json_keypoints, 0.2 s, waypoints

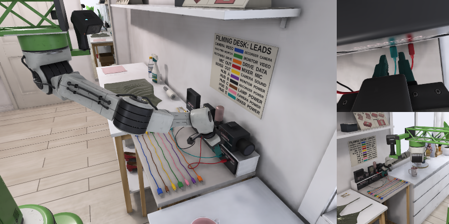R 942 -179 872, 42 0 -91, 1 -100 0, 24. Base. Camera 473 -799 1492, 30 82 -48, 94 -35 -1
{"arm": {"points": [890.7, -179.0, 980.4, 941.5, -156.6, 871.8, 941.8, -200.4, 871.8]}, "base": [0.0, 0.0, 0.000]}

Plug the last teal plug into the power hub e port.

{"arm": {"points": [851.6, -160.9, 1038.3, 898.8, -132.4, 929.5, 904.3, -175.9, 929.4]}, "base": [0.4, 0.2, -0.001]}
